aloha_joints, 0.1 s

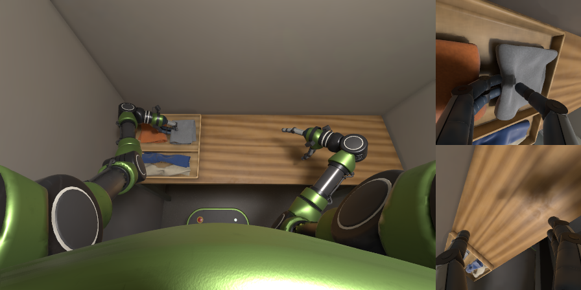R joints 41 -7 113 60 -94 108, 434 -338 172, 23 26 -94, -70 -63 -35, 126, tips 0 -76 145, 12 74 147, -12 74 147. L joints 21 24 49 62 -99 64, 568 239 48, 6 -44 -90, -1 -90 44, 22, tips 0 20 145, 12 -19 146, -12 -19 146. Torso joints 795. Base. Head 0 66. Camera 94 0 918, 41 0 -91, 0 -100 0
[0.362, 0.426, 0.860, 1.076, -1.733, 1.116, 0.17, 0.000, 0.020, 0.145, 0.012, -0.019, 0.146, -0.012, -0.019, 0.146, 0.724, -0.118, 1.964, 1.056, -1.636, 1.888, 1.00, 0.000, -0.076, 0.145, 0.012, 0.074, 0.147, -0.012, 0.074, 0.147, 0.795, 0.000, 0.000, 0.000, 0.001, 1.150]

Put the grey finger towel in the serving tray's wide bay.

[0.362, 0.369, 1.003, 1.037, -1.710, 1.192, 0.28, 0.000, 0.026, 0.145, 0.012, -0.025, 0.147, -0.012, -0.025, 0.147, 0.724, -0.118, 1.964, 1.056, -1.636, 1.888, 1.00, 0.000, -0.075, 0.145, 0.012, 0.074, 0.146, -0.012, 0.073, 0.147, 0.795, 0.000, 0.000, 0.000, 0.002, 1.149]
